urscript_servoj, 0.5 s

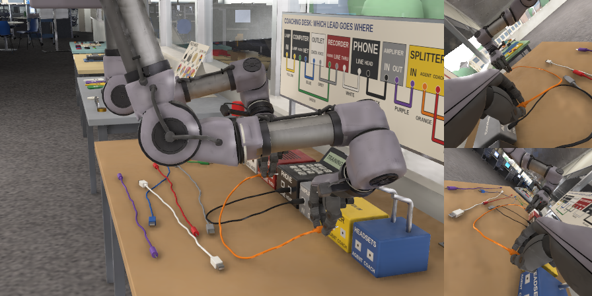R joints 11 6 85 57 -101 -94, 419 -165 888, 0 23 -97, -19 95 23, 7, tips 15 37 124, 21 59 125, 5 58 125, -12 43 55, -28 40 50. L joints -5 -1 108 49 -94 -76, 363 115 909, 3 -22 -98, -11 97 -22, 6, tips 15 -36 124, 21 -58 125, 5 -57 125, -12 -43 56, -28 -40 51. Torso joints 603. Base. Camera 119 -1088 1291, 11 96 -26, 99 -12 0
servoj([0.1998, 0.1113, 1.4883, 0.9953, -1.7678, -1.6423]) # right
rq_move(237) # right
set_thumb([0.015, 0.037, 0.124]) # right
set_index([0.021, 0.059, 0.125]) # right
set_middle([0.005, 0.058, 0.125]) # right
set_ring([-0.012, 0.043, 0.055]) # right
set_little([-0.028, 0.040, 0.050]) # right
servoj([-0.0820, -0.0122, 1.8882, 0.8502, -1.6339, -1.3252]) # left
rq_move(238) # left
set_thumb([0.015, -0.036, 0.124]) # left
set_index([0.021, -0.058, 0.125]) # left
set_middle([0.005, -0.057, 0.125]) # left
set_ring([-0.012, -0.043, 0.056]) # left
set_little([-0.028, -0.040, 0.051]) # left
set_torso([0.603])
set_base([0.000, 0.000, 0.0000])

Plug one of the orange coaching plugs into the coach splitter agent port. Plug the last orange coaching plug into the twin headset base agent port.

servoj([0.3121, 0.0747, 1.1911, 0.9373, -1.6291, -1.8487]) # right
rq_move(255) # right
set_thumb([0.017, 0.057, 0.115]) # right
set_index([0.020, 0.049, 0.121]) # right
set_middle([0.005, 0.048, 0.120]) # right
set_little([-0.028, 0.041, 0.050]) # right
rq_move(255) # left
set_thumb([0.018, -0.057, 0.115]) # left
set_index([0.020, -0.046, 0.120]) # left
set_middle([0.005, -0.046, 0.120]) # left
set_little([-0.027, -0.040, 0.052]) # left
